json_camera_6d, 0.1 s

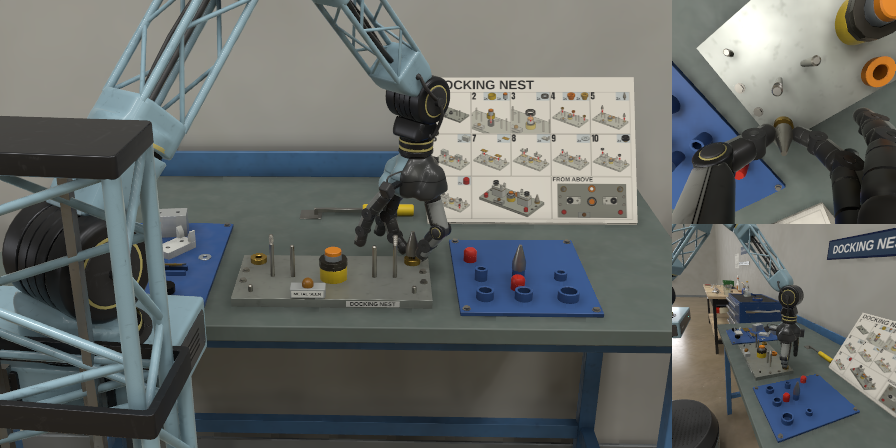R 138 38 1675, 0 91 41, -78 -26 57, 18, tips 0 -22 175, 30 95 176, 0 19 177, -30 95 176. Base. Camera 750, -1 -92 -40
{"arm": {"position": [0.138, 0.038, 1.675], "rotation": [-0.628, 0.318, -0.710, -0.778, -0.256, 0.574], "gripper": 0.018, "thumb": [0.000, -0.022, 0.175], "index": [0.030, 0.095, 0.176], "middle": [0.000, 0.019, 0.177], "ring": [-0.030, 0.095, 0.176]}, "base": [0.000, 0.000, 0.000]}

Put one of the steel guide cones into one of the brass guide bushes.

{"arm": {"position": [0.137, 0.044, 1.676], "rotation": [-0.629, 0.319, -0.709, -0.778, -0.256, 0.574], "gripper": 0.003, "thumb": [0.000, -0.010, 0.171], "index": [0.030, 0.094, 0.176], "middle": [0.000, 0.000, 0.170], "ring": [-0.030, 0.095, 0.176]}, "base": [0.000, 0.000, 0.000]}
